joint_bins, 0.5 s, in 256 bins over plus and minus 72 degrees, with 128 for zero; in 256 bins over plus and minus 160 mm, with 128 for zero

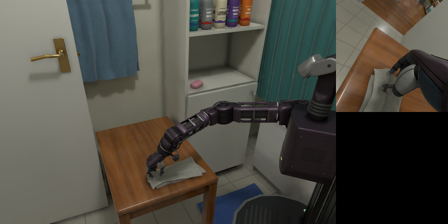R joints 84 -3 -93 57 -111 58 -144, 591 145 557, -9 -5 -99, 86 50 -10, 15, tips 12 20 104, 13 59 105, 5 36 62, -9 33 56, -18 33 49. Torso joints 293. Camera 239 829 1299, 34 -80 -49, -92 -38 -2

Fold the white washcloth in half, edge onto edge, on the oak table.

130 140 123 157 112 133 162 46 128 128 128 128 128 128 128 128 128 128 128 128 128 128 128 128
